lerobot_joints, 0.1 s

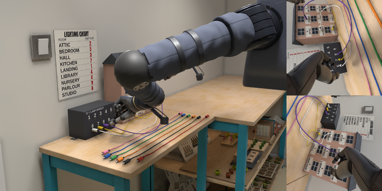R joints 99 45 -121 120 10 -58 37, 587 -172 970, 69 -44 -58, 54 84 1, 6, tips 15 31 124, 16 62 125, 6 43 74, -10 40 66, -21 39 59. L joints 65 53 -102 115 -12 -57 37, 563 218 862, 66 46 -59, -61 79 -6, 6, tips 15 -32 124, 15 -62 126, 6 -43 74, -10 -40 66, -21 -39 59. Torso joints 699. Base. Camera -183 1057 1199, 57 -79 -21, -81 -58 -1
{"right_j1.pos": 98.5, "right_j2.pos": 45.0, "right_j3.pos": -121.1, "right_j4.pos": 120.4, "right_j5.pos": 10.2, "right_j6.pos": -57.9, "right_j7.pos": 36.6, "right_grip.pos": 6, "right_thumb_x.pos": 14.6, "right_thumb_y.pos": 31.5, "right_thumb_z.pos": 124.1, "right_index_x.pos": 15.6, "right_index_y.pos": 62.0, "right_index_z.pos": 125.1, "right_middle_x.pos": 6.3, "right_middle_y.pos": 43.4, "right_middle_z.pos": 73.8, "right_ring_x.pos": -9.6, "right_ring_y.pos": 40.0, "right_ring_z.pos": 66.0, "right_little_x.pos": -21.0, "right_little_y.pos": 39.2, "right_little_z.pos": 59.3, "left_j1.pos": 64.8, "left_j2.pos": 53.3, "left_j3.pos": -102.4, "left_j4.pos": 115.3, "left_j5.pos": -12.2, "left_j6.pos": -56.9, "left_j7.pos": 36.8, "left_grip.pos": 6, "left_thumb_x.pos": 14.8, "left_thumb_y.pos": -31.8, "left_thumb_z.pos": 124.3, "left_index_x.pos": 15.3, "left_index_y.pos": -62.3, "left_index_z.pos": 125.8, "left_middle_x.pos": 6.4, "left_middle_y.pos": -43.4, "left_middle_z.pos": 73.9, "left_ring_x.pos": -9.8, "left_ring_y.pos": -40.1, "left_ring_z.pos": 66.0, "left_little_x.pos": -21.3, "left_little_y.pos": -38.7, "left_little_z.pos": 59.4, "t1.pos": 699.3, "forward.pos": 0.0, "left.pos": 0.0, "turn_left.pos": 0.0}

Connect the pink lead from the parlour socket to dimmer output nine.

{"right_j1.pos": 95.9, "right_j2.pos": 43.2, "right_j3.pos": -120.7, "right_j4.pos": 121.2, "right_j5.pos": 10.4, "right_j6.pos": -68.2, "right_j7.pos": 41.2, "right_grip.pos": 7, "right_thumb_x.pos": 14.7, "right_thumb_y.pos": 31.8, "right_thumb_z.pos": 124.3, "right_index_x.pos": 15.5, "right_index_y.pos": 61.9, "right_index_z.pos": 125.1, "right_middle_x.pos": 6.3, "right_middle_y.pos": 43.8, "right_middle_z.pos": 73.4, "right_ring_x.pos": -9.6, "right_ring_y.pos": 39.9, "right_ring_z.pos": 66.0, "right_little_x.pos": -20.7, "right_little_y.pos": 38.5, "right_little_z.pos": 58.6, "left_j1.pos": 64.8, "left_j2.pos": 51.9, "left_j3.pos": -102.3, "left_j4.pos": 116.8, "left_j5.pos": -9.2, "left_j6.pos": -67.5, "left_j7.pos": 38.1, "left_grip.pos": 7, "left_thumb_x.pos": 14.8, "left_thumb_y.pos": -31.2, "left_thumb_z.pos": 124.3, "left_index_x.pos": 15.2, "left_index_y.pos": -62.2, "left_index_z.pos": 125.8, "left_middle_x.pos": 6.4, "left_middle_y.pos": -43.5, "left_middle_z.pos": 74.0, "left_ring_x.pos": -9.8, "left_ring_y.pos": -40.2, "left_ring_z.pos": 65.7, "left_little_x.pos": -21.2, "left_little_y.pos": -38.7, "left_little_z.pos": 59.5, "t1.pos": 698.2, "forward.pos": -0.1, "left.pos": 0.0, "turn_left.pos": 0.0}
